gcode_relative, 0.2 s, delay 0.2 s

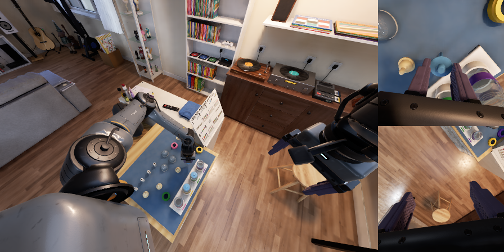R 461 47 1424, 0 0 -100, 0 100 0, 94. L 323 366 855, 0 0 -100, 92 -40 0, 36. Base. Camera 191 66 1737, 25 53 -81, 91 -42 0

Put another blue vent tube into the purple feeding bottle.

T2 G91 G1 X0.0 Y0.0 Z0.0 A0.0 B0.0 C0.0 S7.6
